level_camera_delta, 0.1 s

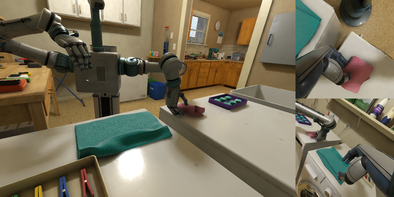R -243 81 532, 28 96 -6, 79 -27 -56, 36, tips 15 22 122, 21 73 123, 4 73 123, -13 74 120, -28 75 108. L 180 252 581, 78 57 25, 55 -82 16, 28, tips 15 -26 122, 21 -69 123, 4 -69 123, -12 -69 120, -27 -71 108. Camera 284, 2 35 94, 100 -5 0

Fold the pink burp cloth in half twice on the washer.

R500500500500500500501t500499500i500500500m500500500l500499500 L490497498499500504500t500501501i500500500m500499499r500500500l499500500
